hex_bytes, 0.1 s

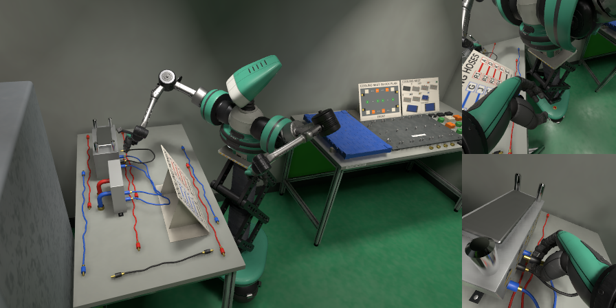R -508 1111 1623, -34 94 -5, -30 -6 95, 13, tips 15 30 124, 23 58 126, 6 59 125, -10 43 56, -22 42 51. L 212 951 1207, 38 92 13, 50 -9 -86, 29, tips 15 -25 124, 24 -69 125, 7 -68 125, -10 -40 66, -21 -39 60. Base. Camera 2093, 4 56 83, 100 -8 0

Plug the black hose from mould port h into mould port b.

82D7FE812800800800FE98007C181980282680D80B82680D800800800800800800800800800800800800B22800800800800800800800800800800800800800800800800800800
